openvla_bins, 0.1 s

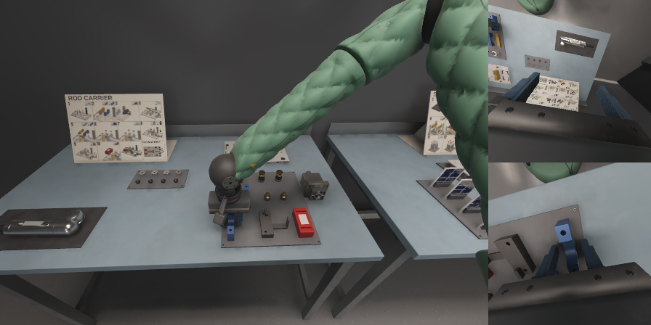R -41 186 590, 0 79 62, -100 2 -3, 44. L -605 -301 268, 0 79 61, -100 0 0, 110. Base. Head 0 38. Camera 538, 0 -79 -62

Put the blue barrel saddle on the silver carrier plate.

128 129 128 128 128 128 102 128 128 128 128 128 128 255 128 128 128 128 128
